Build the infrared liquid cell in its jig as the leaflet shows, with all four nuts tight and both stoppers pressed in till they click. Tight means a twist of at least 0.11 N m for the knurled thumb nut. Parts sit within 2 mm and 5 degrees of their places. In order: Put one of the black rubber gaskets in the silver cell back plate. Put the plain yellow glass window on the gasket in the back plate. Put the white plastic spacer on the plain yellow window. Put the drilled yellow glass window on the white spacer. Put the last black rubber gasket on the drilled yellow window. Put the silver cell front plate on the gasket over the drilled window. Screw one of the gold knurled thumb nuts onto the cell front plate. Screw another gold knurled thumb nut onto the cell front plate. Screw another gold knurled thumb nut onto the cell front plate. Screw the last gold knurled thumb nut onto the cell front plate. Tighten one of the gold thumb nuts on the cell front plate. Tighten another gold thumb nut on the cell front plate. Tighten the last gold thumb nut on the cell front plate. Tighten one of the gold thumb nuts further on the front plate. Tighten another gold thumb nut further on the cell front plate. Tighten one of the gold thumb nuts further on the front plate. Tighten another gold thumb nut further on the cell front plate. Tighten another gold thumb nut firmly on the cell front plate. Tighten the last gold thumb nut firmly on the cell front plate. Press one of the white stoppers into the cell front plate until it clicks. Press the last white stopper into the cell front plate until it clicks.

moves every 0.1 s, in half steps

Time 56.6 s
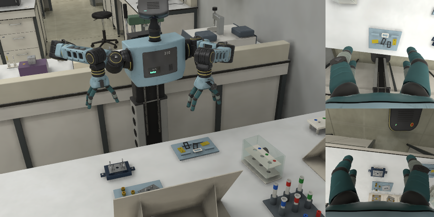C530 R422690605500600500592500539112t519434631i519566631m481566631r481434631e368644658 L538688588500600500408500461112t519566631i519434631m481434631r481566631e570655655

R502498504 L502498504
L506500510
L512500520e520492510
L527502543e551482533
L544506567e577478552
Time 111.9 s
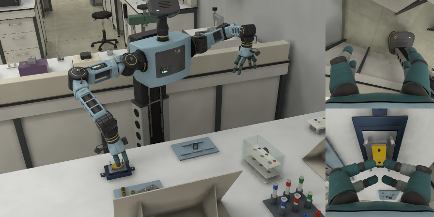C530 R447743555524597504474502597012t519486610i519514609m481511607r481489607e396666616 L610700710500600500419500442112t519566631i519434631m481434631r481566631e590667780

R500512502500500502500t500503498i500497499
Rt500502498i500498499
Rt500501500i500499500
Rt500499500i500501499m500501500r500499500
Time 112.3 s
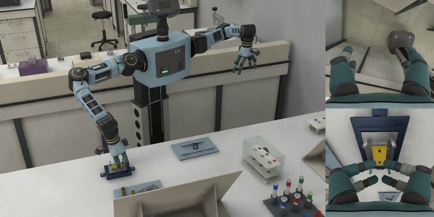C530 R447744556523597504474502597012t519486609i519514609m481511607r481489607e396666616 L610700710500600500419500442112t519566631i519434631m481434631r481566631e590667780

Rt500496500i500503499m500503500r500497500
Rt500496500
Ri500502500m500504501r500496501
Rr500496501
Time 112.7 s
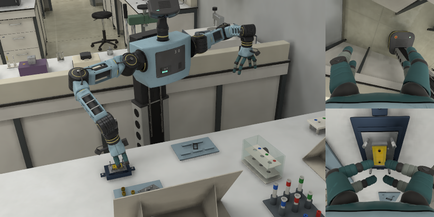C530 R447744556523597504474502597019t519482609i519517608m481515608r481486607e396666616 L610700710500600500419500442112t519566631i519434631m481434631r481566631e590667780

Rt500501500m500503502
Rm500502501r500498501
hold
Rr500499501
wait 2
R499486504
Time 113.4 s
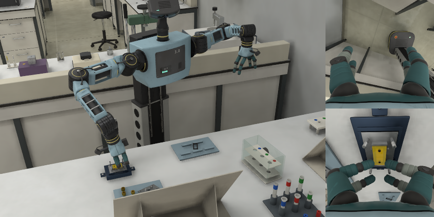C530 R447744556523597504474502597018t519483609i519517609m481517609r481483609e396666616 L610700710500600500419500442112t519566631i519434631m481434631r481566631e590667780

R501472504t500499499i500501500m500501500r500499500
R516452510500496500500
R536442521500490498500t500499500i500502501r500499500
R569452538501478496500m500501500
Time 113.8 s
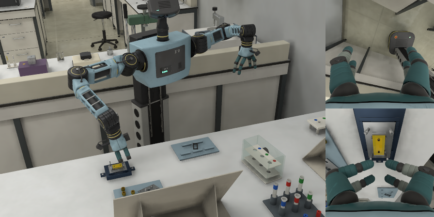C530 R450737557523597504471502596020t519482609i519518609m481518609r481482609e396665616 L610700710500600500419500442112t519566631i519434631m481434631r481566631e590667780

R600468554501464494500
R623484568503450495500
R636492575506442493500t500499500m500501500r500499500
R639494578506436493500e550548449
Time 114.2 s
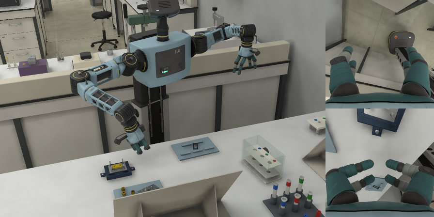C530 R469734568523596512447502585021t519482609i519519609m481519609r481481609e399669613 L610700710500600500419500442112t519566631i519434631m481434631r481566631e590667780

R641496579506432491500
R639496578506432493500
R639496578508430494500
R637496578508432494500
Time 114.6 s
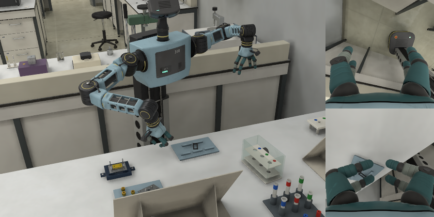C530 R491734580519595524420501560021t519481609i519519609m481519609r481481609e410677604 L610700710500600500419500442112t519566631i519434631m481434631r481566631e590667780

R638496576508432494500t500499500i500501500m500501500
R636496575509432496500
R634498573509432496500
R625508569507438498500
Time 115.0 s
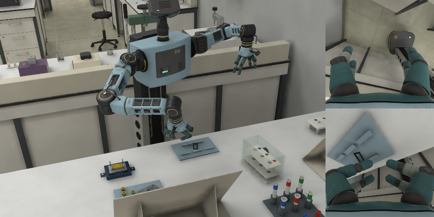C530 R512733592510593535403500526023t519480609i519519609m481520609r481481609e431686596 L610700710500600500419500442112t519566631i519434631m481434631r481566631e590667780

R612522561507448498500
R589536549504462499500
R567544536502474499500
R542540523500486498500
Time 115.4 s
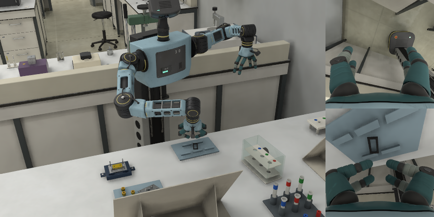C530 R527739600502592539400500505023t519480609i519519609m481520609r481481609e449690594 L610700710500600500419500442112t519566631i519434631m481434631r481566631e590667780

R525532515500492498500
hold
hold
hold
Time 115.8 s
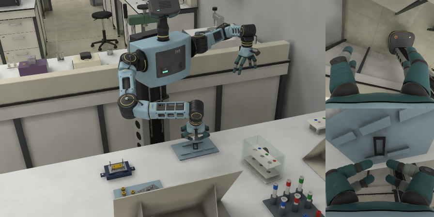C530 R529742601501592540400500502023t519480609i519519609m481520609r481481609e453692595 L610700710500600500419500442112t519566631i519434631m481434631r481566631e590667780

hold
R498500500
hold
R498502500t500501499i500499499m500499499r500501499
R498510500498500500500t500503499i500496498m500496498r500503498
R496518499t500501500i500499500m500499500r500501500
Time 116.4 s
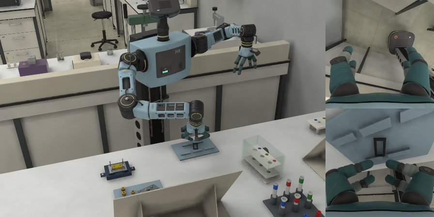C530 R529743601501592539400501502020t519482609i519518608m481518608r481482608e453692595 L610700710500600500419500442112t519566631i519434631m481434631r481566631e590667780

R496528499496500499500t500502499i500497499m500497499r500503499
R496532501t500500501i500501501m500501501r500499501
R496530501
R498522501t500499501m500501501
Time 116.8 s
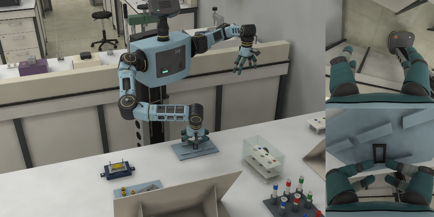C530 R529748601502592538400501502020t519482609i519518609m481518609r481482609e453694596 L610700710500600500419500442112t519566631i519434631m481434631r481566631e590667780

R498514501
hold
hold
hold
Rt500505500i500495500m500495500r500505500
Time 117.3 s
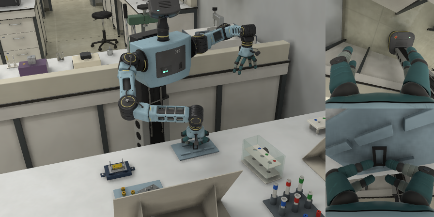C530 R529749601502593538400501502021t519481609i519518609m481518609r481482609e453694596 L610700710500600500419500442112t519566631i519434631m481434631r481566631e590667780

R498498500
Rt500505500i500495500m500495500
Ri500499500
Rt500501498i500498498m500498498r500501499
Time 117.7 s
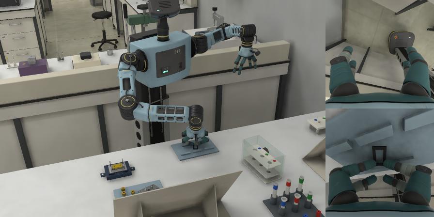C530 R529749601502593538400501502012t519486610i519514609m481513609r481486609e453694596 L610700710500600500419500442112t519566631i519434631m481434631r481566631e590667780

Rt500503497i500495496m500497497r500503497
Rm500496497r500504497
Rt500505497i500493496m500495497r500505497
hold
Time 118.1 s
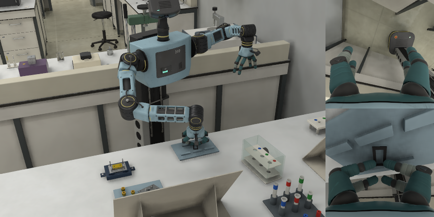C530 R529749601502593538400501502012t519486609i519514609m481510606r481490606e453694596 L610700710500600500419500442112t519566631i519434631m481434631r481566631e590667780

Rt500504498i500494497m500499500r500501500
Rt500503499i500496498m500502502r500498502
Rt500502499m500503502r500497502
hold
